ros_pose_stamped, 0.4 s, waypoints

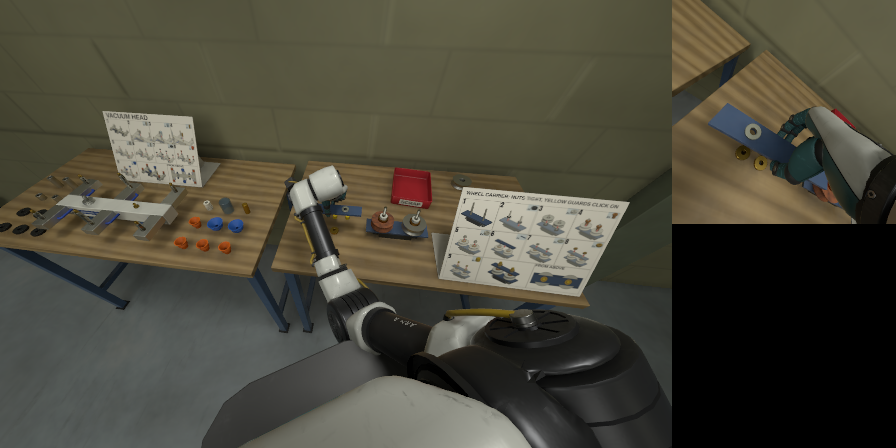R 575 -213 129, 0 0 -100, 87 -49 0, 35, tips 15 21 124, 24 70 125, 6 70 125, -10 42 56, -22 42 51. Base. Head -22 50. Camera 65 -31 692, 59 -24 -77, -37 -93 0
pose: {position: {x: 0.5748, y: -0.2131, z: 0.1289}, orientation: {x: -0.864, y: -0.504, z: 0.000, w: 0.000}}
gripper: {position: 0.0347}
thumb: {thumb_x: 0.0151, thumb_y: 0.0207, thumb_z: 0.1244}
index: {index_x: 0.0237, index_y: 0.0702, index_z: 0.1255}
middle: {middle_x: 0.0061, middle_y: 0.0704, middle_z: 0.1251}
ring: {ring_x: -0.0104, ring_y: 0.0425, ring_z: 0.0561}
little: {little_x: -0.0218, little_y: 0.0416, little_z: 0.0512}
base: {forward: 0.0000, left: 0.0000, turn_left: 0.000}
head: {pan: -0.384, tilt: 0.872}

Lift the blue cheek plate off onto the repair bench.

pose: {position: {x: 0.5768, y: -0.2048, z: 0.0798}, orientation: {x: -0.864, y: -0.504, z: -0.001, w: 0.000}}
gripper: {position: 0.0199}
thumb: {thumb_x: 0.0168, thumb_y: 0.0418, thumb_z: 0.1193}
index: {index_x: 0.0225, index_y: 0.0589, index_z: 0.1226}
middle: {middle_x: 0.0062, middle_y: 0.0617, middle_z: 0.1223}
ring: {ring_x: -0.0106, ring_y: 0.0427, ring_z: 0.0557}
little: {little_x: -0.0211, little_y: 0.0407, little_z: 0.0518}
base: {forward: 0.0001, left: -0.0002, turn_left: 0.000}
